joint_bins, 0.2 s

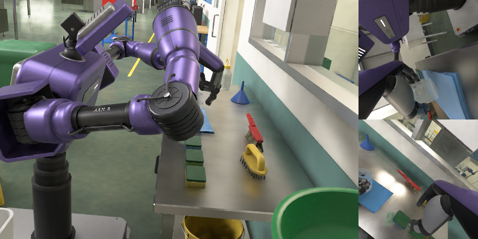R joints 119 25 -60 114 84 -114 80, 625 -91 1073, -8 0 -100, 99 8 -8, 36, tips 26 38 218, 26 126 219, 11 76 130, -18 71 116, -37 68 104. L joints -41 98 61 136 143 -29 -124, 624 227 941, 75 -52 -42, 57 82 0, 81, tips 26 -27 217, 37 -136 219, 7 -133 219, -22 -130 213, -48 -132 191. Torso joints 201. Camera 522 -1350 1462, 3 93 -36, 100 0 9

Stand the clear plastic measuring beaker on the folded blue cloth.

128 128 128 128 128 128 128 55 128 128 128 128 128 128 128 128 128 128 128 128 128 128 128 127 128 127 128 128 129 126 100 128 128 128 128 128 128 128 128 128 128 128 128 128 128 128 128
